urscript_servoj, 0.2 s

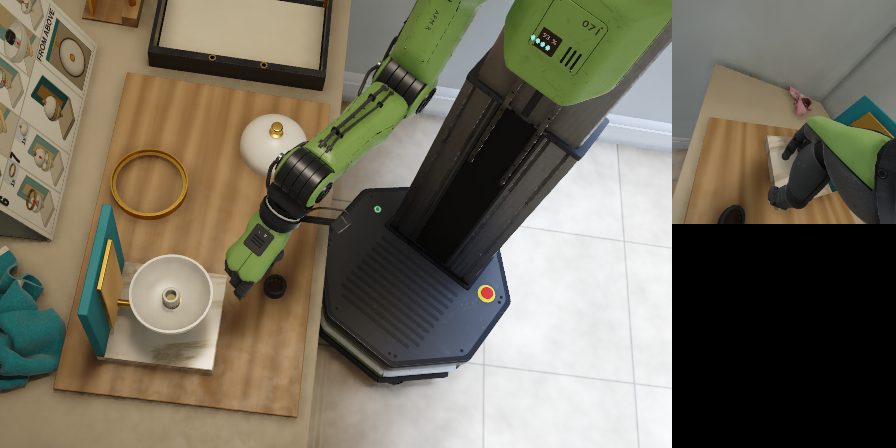R joints 6 1 103 -72 2, 518 -166 142, 0 0 -100, 100 -3 0, 27, tips 15 18 124, 16 76 125, 6 44 73, -10 40 65. Torso joints 883. Base. Camera 898 66 1357, -41 -14 -90, -61 78 15
servoj([0.1071, 0.0251, 1.7992, -1.2598, 0.0334])
rq_move(184)
set_thumb([0.015, 0.018, 0.124])
set_index([0.016, 0.076, 0.125])
set_middle([0.006, 0.044, 0.073])
set_ring([-0.010, 0.040, 0.065])
set_torso([0.883])
set_base([0.000, 0.000, 0.0000])

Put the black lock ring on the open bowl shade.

servoj([-0.0064, 0.0094, 1.8062, -1.1532, 0.0124])
rq_move(159)
set_thumb([0.015, 0.011, 0.124])
set_index([0.015, 0.082, 0.125])
set_middle([0.006, 0.044, 0.075])
set_ring([-0.010, 0.040, 0.066])
set_base([0.000, 0.000, 0.0002])
